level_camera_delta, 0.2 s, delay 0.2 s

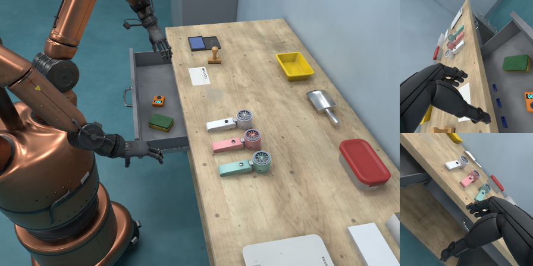R -162 762 626, 10 99 13, 96 -13 25, 81, tips 13 -10 103, 18 89 104, 3 89 105, -11 90 102. L -154 734 1167, 15 99 -1, -57 10 82, 77, tips 13 5 105, 17 -84 106, 3 -84 105, -11 -84 102. Camera 989, 1 72 70, 100 -1 0

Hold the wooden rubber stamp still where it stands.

R461540546504467494500 L573479534498466506501t500500500i500500500m500500500r500500500
